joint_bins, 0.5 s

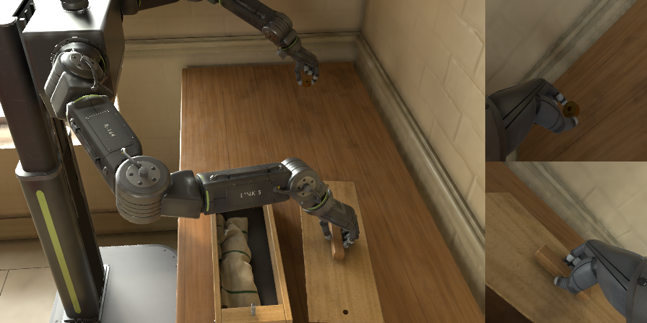R joints 58 62 -65 80 63 -49 22, 606 -409 74, 0 0 -100, 100 -2 0, 17, tips 15 24 104, 18 54 105, 3 53 105, -11 52 102, -23 51 92. L joints 89 43 -109 80 63 -43 52, 653 243 81, 0 0 -100, -100 3 0, 13, tips 13 -22 104, 12 -57 105, 5 -38 53, -8 -36 48, -19 -35 44. Torso joints 745. Base. Camera 349 -1167 893, 6 78 -62, 100 -7 0

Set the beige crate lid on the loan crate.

133 148 135 158 133 111 137 4 127 128 128 128 128 128 128 128 128 128 128 128 129 127 129 138 136 133 178 118 111 138 0 128 125 127 128 130 127 128 128 128 127 128 127 128 128 128 128 128 128 128
